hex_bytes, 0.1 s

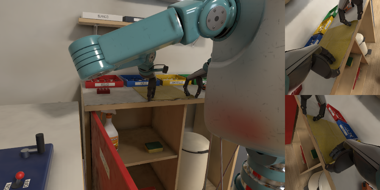R 261 236 882, 0 100 0, -77 0 63, 30, tips 15 25 125, 21 70 125, 4 70 125. L 49 236 808, 0 100 0, -23 0 -97, 31, tips 15 -24 124, 21 -70 125, 4 -69 125. Camera 1013, 1 27 96, 100 -5 0

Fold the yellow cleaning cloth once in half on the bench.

8008117FE800800800C488018238018007E68008007D78018037F17FF800800800BF88017E48007FF821800800829800
